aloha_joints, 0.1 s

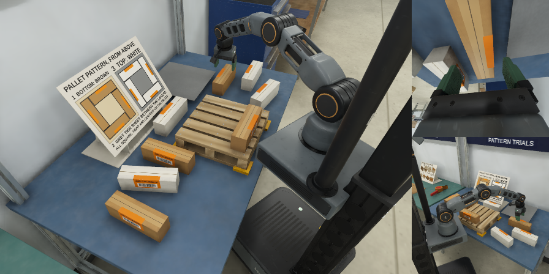R joints 5 62 53 -9 60 -121, 683 -79 121, 7 -14 -99, 87 50 -1, 82. Torso joints 524. Base. Camera -220 715 791, 57 -43 -70, -60 -80 0
[0.087, 1.090, 0.932, -0.156, 1.046, -2.108, 0.87, 0.524, 0.000, 0.000, 0.000]

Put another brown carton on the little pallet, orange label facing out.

[0.094, 1.138, 0.876, -0.159, 1.040, -2.119, 0.87, 0.524, 0.000, 0.000, 0.000]
